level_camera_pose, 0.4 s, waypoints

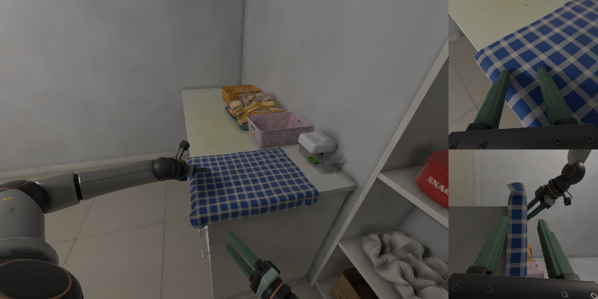R 18 496 290, -64 -2 77, 8 -100 4, 44. L -106 472 590, 32 59 75, 93 -1 -38, 43. Head 32 33. Camera 1237, 0 54 84, 100 0 0
R504624323436498577508400504044 L474618397532559575593499462043 E500500

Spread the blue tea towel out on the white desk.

L473615397532559574592498462043 E499500
